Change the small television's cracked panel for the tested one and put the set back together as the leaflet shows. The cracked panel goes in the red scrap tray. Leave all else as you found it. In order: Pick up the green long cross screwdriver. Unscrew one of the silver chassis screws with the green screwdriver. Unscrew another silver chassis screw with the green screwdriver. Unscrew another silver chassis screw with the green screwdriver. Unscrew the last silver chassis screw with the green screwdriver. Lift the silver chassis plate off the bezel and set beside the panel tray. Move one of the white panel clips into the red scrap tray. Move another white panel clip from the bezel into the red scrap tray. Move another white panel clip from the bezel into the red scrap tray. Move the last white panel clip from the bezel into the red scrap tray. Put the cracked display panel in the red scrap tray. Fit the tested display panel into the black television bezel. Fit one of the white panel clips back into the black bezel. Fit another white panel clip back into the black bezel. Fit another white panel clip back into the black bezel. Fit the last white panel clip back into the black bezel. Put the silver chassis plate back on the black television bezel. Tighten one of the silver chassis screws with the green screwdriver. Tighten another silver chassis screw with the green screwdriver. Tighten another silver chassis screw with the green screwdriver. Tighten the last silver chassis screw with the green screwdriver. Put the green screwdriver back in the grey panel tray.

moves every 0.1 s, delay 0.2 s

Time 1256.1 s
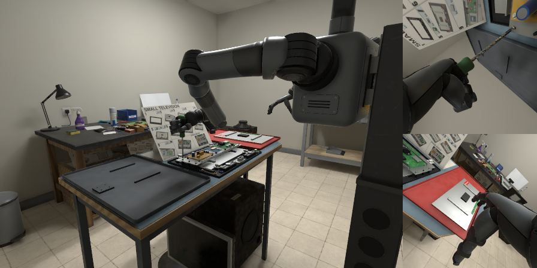C512 R624543594499600500417499556096t517474616i531621614m506622615r480622611e693459516 L467544477452518414583480449000t523465594i525456567m506462565r487464559e493483431

L500503500e502495503
Re500499500 L501503500e502495503
Lm500496500r500498501
Lm500495500r500497502
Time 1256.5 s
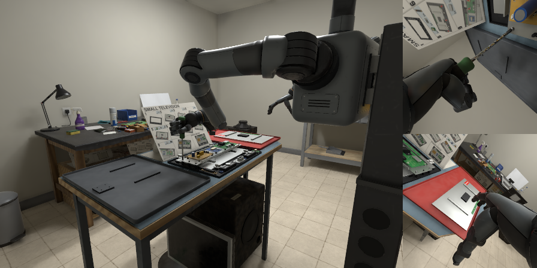C512 R624543594499600500417499556096t517474616i531621614m506622615r480622611e692458516 L467545477452518414584480449000t523465594i525456567m506462565r487463559e494482433

L499501500m500495501
Lm500496499r500496501
Lm500497497
L501502500500501499500m500499494r500498500
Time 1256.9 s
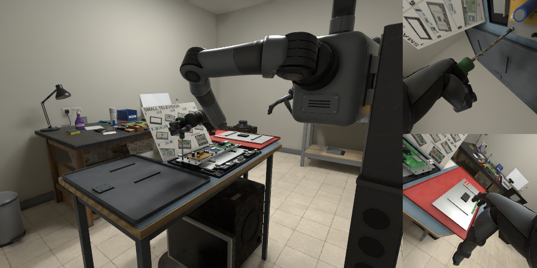C512 R624543594499600500417499556096t517474616i531621614m506622615r480622611e692459516 L466545477452518414584481449000t523464594i525456568m506458567r487462560e494481433

Re500501500 L500502500500502499500e501494502
L499502501500504500500m500502497r500501499e501491504
Re500500500 L499502502499505500500m500503495r500501499e502492503
L499502503500507500500r500502498e500493500
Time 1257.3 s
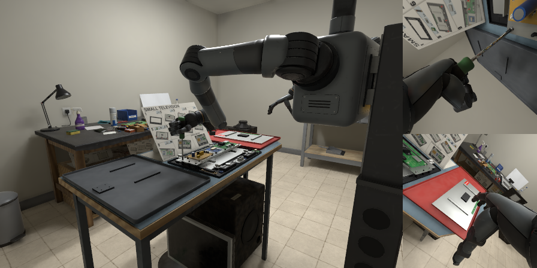C512 R624543594499600500417499556096t517474616i531621614m506622615r480622611e692459516 L466546477451519415583481447000t523464594i525456568m506458567r487462560e494480433

Re501503499 L498501503500509500500m500503494
L496501503499510500500m500501493r500499499
L495501504499511500500m500500493r500497500
L494501505500515500500
